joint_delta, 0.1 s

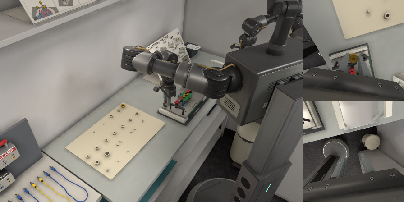R joints 108 37 -116 127 -70 3 -33, 427 -252 201, 0 0 -100, 50 -87 0, 44. L joints 94 42 -113 124 -71 -9 80, 418 276 126, 0 0 -100, 100 0 0, 27. Torso joints 854. Base. Camera -552 832 1043, 70 -33 -63, -43 -90 0

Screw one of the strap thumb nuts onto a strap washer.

R502501501501499502501500 L524410497480511530740473 T498 B500500500
